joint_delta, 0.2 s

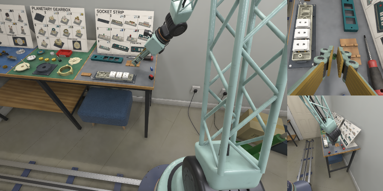R joints 16 30 123 -103 -37 -137, 755 4 71, 39 50 -77, 80 -60 1, 10. Torso joints 18. Base. Camera 53 186 591, 61 -20 -77, -32 -95 0

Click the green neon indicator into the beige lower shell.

R458494504507498501490 B500500500
